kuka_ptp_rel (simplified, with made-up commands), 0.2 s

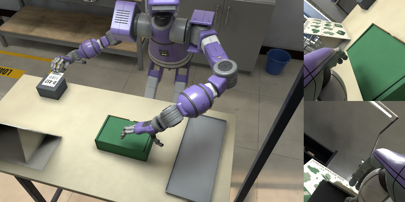R joints -11 25 53 75 -9 69 60, 248 -572 876, 97 0 -26, 26 0 97, 22, tips 15 28 124, 21 64 125, 4 65 125, -12 65 122. L joints 124 32 -104 74 129 -49 -69, 605 49 930, 20 -7 -98, 4 100 -6, 96, tips 15 36 107, 21 -130 107, 4 -130 108, -12 -131 105. Torso joints 389. Base. Camera 1225 287 1916, -64 -20 -74, -28 96 -2

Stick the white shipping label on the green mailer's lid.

R: PTP_REL {A1 0.04, A2 -0.06, A3 -0.09, A4 0.26, A5 -0.03, A6 -0.24, A7 -0.05}
R: GRIP(16.5)
R: SET_thumb({thumb_x 0.1, thumb_y 0.5, thumb_z 0.0})
R: SET_index({index_x 1.0, index_y 0.2, index_z 0.0})
R: SET_middle({middle_x 0.0, middle_y -2.3, middle_z 0.0})
L: GRIP(95.5)
